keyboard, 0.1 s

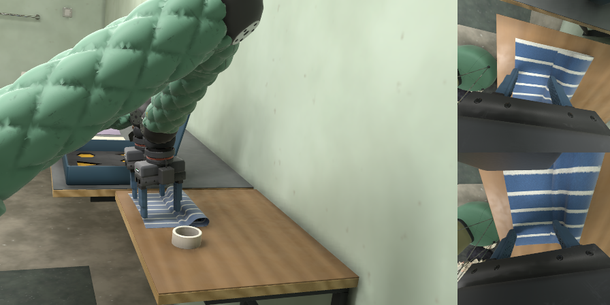R -116 450 1174, 8 100 3, 85 -9 52, 75. L -163 451 1291, 9 100 3, 94 -9 33, 60. Camera 476, 3 24 97, 99 -11 0

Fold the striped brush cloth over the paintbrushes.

R> a3 f1 s2 k1 j1 x5 L> a2 s2 j1 x5
